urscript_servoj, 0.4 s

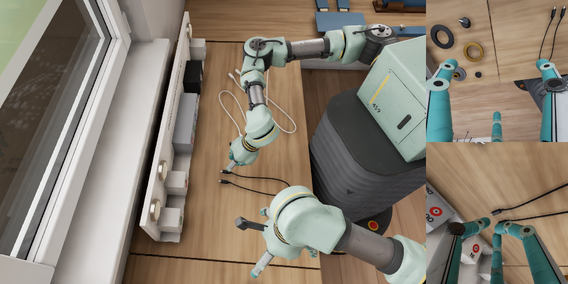R joints 87 20 -92 98 -147 112 127, 551 -79 797, 27 -14 -95, -4 99 -15, 15, tips 0 -22 146, 3 2 140, -18 10 146. L joints 115 35 -102 77 -112 120 -90, 561 244 991, 0 0 -100, 0 -100 0, 142, tips 0 82 147, 71 -41 147, -71 -41 147. Torso joints 230. Base. Camera 716 337 1690, -11 -50 -86, -96 29 -4
servoj([1.5230, 0.3471, -1.6015, 1.7041, -2.5701, 1.9626, 2.2227]) # right
rq_move(228) # right
set_thumb([0.000, -0.022, 0.146]) # right
set_index([0.003, 0.002, 0.140]) # right
set_middle([-0.018, 0.010, 0.146]) # right
servoj([2.0105, 0.6068, -1.7818, 1.3364, -1.9494, 2.0954, -1.5719]) # left
rq_move(0) # left
set_thumb([0.000, 0.082, 0.147]) # left
set_index([0.071, -0.041, 0.147]) # left
set_middle([-0.071, -0.041, 0.147]) # left
set_torso([0.230])
set_base([0.000, 0.000, 0.0000])

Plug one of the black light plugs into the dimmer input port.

rq_move(206) # right
set_thumb([0.000, -0.024, 0.147]) # right
set_index([-0.016, -0.009, 0.120]) # right
set_middle([-0.021, 0.012, 0.146]) # right
set_base([0.000, 0.000, 0.0003])
